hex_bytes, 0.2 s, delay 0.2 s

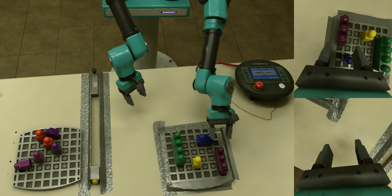R -34 1047 719, 31 89 -33, -73 0 -68, 57. L 292 1059 554, 5 73 -68, -100 0 -7, 52. Camera 1168, 1 83 56, 100 -1 0

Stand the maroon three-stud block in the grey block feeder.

7FF8018008008008006578058038117FC80C7FC729
